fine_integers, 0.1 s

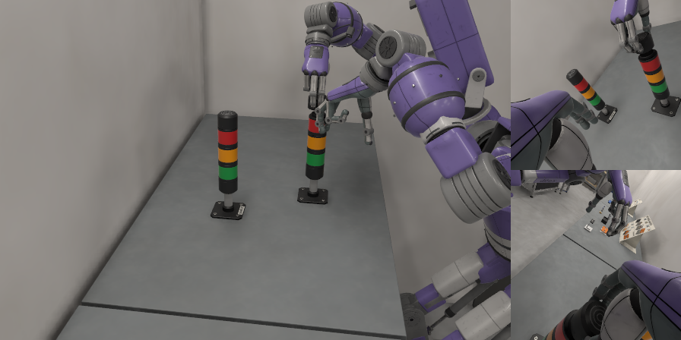R 448 -136 284, 0 0 -100, 25 97 0, 41, tips 15 18 124, 24 74 125, 6 74 125, -10 43 56. L 433 141 301, 0 0 -100, -75 66 0, 91, tips 15 7 124, 24 -100 126, 7 -100 125, -10 -40 66. Base. Camera 683 1193 718, -5 -90 -43, -100 5 1
44823,-13606,28400,-3930,-31158,-62,4110,1513,1786,12446,2390,7373,12524,594,7420,12508,-984,4280,5583,43319,14068,30131,12960,-28615,72,9139,1487,655,12433,2365,-9994,12559,660,-9974,12515,-993,-3994,6563,0,0,0

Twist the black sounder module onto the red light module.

44603,-13183,28057,-3603,-31190,-97,2666,1904,5872,11022,2163,5229,11931,536,5363,11751,-982,4283,5575,43320,14074,30108,12959,-28611,71,9148,1491,708,12421,2360,-9990,12561,654,-9947,12512,-997,-4061,6541,6,-13,-2
